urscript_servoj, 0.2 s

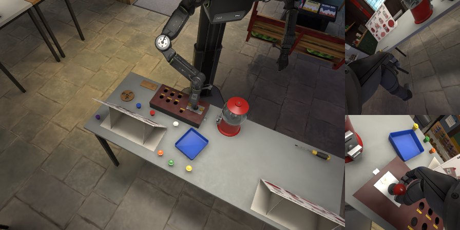R joints 39 49 -72 92 41 -68 84, 456 -260 920, -31 22 -92, 76 -53 -38, 29, tips 12 19 104, 20 60 105, 5 60 105, -8 35 47, -18 35 43. L joints -50 65 7 114 48 -22 5, 308 375 953, 0 0 -100, -94 35 0, 33, tips 13 -8 92, 13 -70 93, 5 -37 62, -8 -34 55, -18 -33 50. Torso joints 941. Base. Camera 1244 -587 2090, -53 11 -84, 21 98 0
servoj([0.6834, 0.8601, -1.2500, 1.6053, 0.7164, -1.1793, 1.4674]) # right
rq_move(165) # right
set_thumb([0.012, 0.019, 0.104]) # right
set_index([0.020, 0.060, 0.105]) # right
set_middle([0.005, 0.060, 0.105]) # right
set_ring([-0.008, 0.035, 0.047]) # right
set_little([-0.018, 0.035, 0.043]) # right
servoj([-0.8789, 1.1369, 0.1196, 1.9942, 0.8396, -0.3774, 0.0880]) # left
rq_move(151) # left
set_thumb([0.013, -0.008, 0.092]) # left
set_index([0.013, -0.070, 0.093]) # left
set_middle([0.005, -0.037, 0.062]) # left
set_ring([-0.008, -0.034, 0.055]) # left
set_little([-0.018, -0.033, 0.050]) # left
set_torso([0.941])
set_base([0.000, 0.000, 0.0000])

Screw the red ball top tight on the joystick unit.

servoj([0.6647, 0.8382, -1.2195, 1.6006, 0.6878, -1.2622, 1.6840]) # right
rq_move(167) # right
set_thumb([0.012, 0.018, 0.104]) # right
set_index([0.020, 0.061, 0.105]) # right
set_middle([0.005, 0.060, 0.104]) # right
set_ring([-0.008, 0.034, 0.048]) # right
servoj([-0.8784, 1.1371, 0.1196, 1.9947, 0.8397, -0.3784, 0.0885]) # left
rq_move(150) # left
set_thumb([0.012, -0.008, 0.092]) # left
set_index([0.013, -0.070, 0.092]) # left
set_base([0.000, 0.000, -0.0001])
